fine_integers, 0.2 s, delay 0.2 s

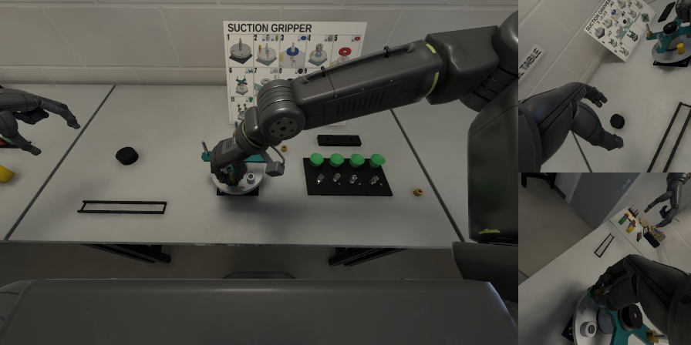R 346 66 123, 0 -1 -100, 0 100 -1, 11, tips 13 25 105, 21 46 106, 6 50 105, -8 35 49, -18 35 44. L 381 400 222, 0 0 -100, -91 42 0, 64, tips 12 -1 105, 20 -78 105, 5 -78 105, -9 -34 56, -18 -33 50. Base. Head 0 57. Camera 122 2 494, 54 0 -84, 0 -100 0
34568,6618,12263,25,-31401,98,1052,1329,2478,10455,2057,4602,10555,550,4978,10534,-820,3502,4881,-1823,3452,4419,38051,39986,22171,16878,-26476,3,6405,1236,-116,10463,1952,-7786,10532,488,-7776,10544,-858,-3412,5550,-1804,-3259,4991,0,0,0,10,9990

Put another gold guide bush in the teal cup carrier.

34575,6568,12206,23,-31401,98,1606,1321,2129,10472,2082,4963,10583,555,5213,10547,-824,3505,4882,-1789,3414,4437,38052,39995,22164,16879,-26475,9,6457,1242,-76,10463,1947,-7834,10526,486,-7761,10543,-860,-3411,5560,-1777,-3252,4989,0,-9,-1,6,9988
